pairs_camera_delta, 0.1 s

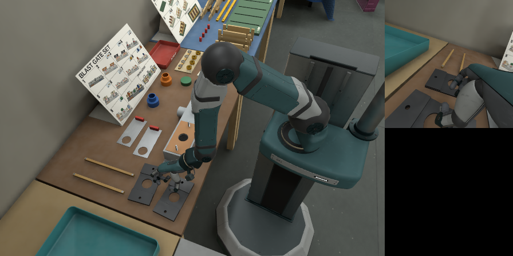R -104 224 1027, -19 87 45, -91 -33 27, 21, tips 17 22 107, 17 72 108, 6 44 74. Base. Camera 1801, -4 -63 -78

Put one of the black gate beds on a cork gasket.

position x=+3 y=+14 z=+9 rotation rx=-2.3 ry=+0.5 rz=+1.8 grip=-1 index index_x=+0 index_y=+1 index_z=+0 middle middle_x=+0 middle_y=+0 middle_z=+0 | base forward=+0 left=+0 turn_left=+0.0
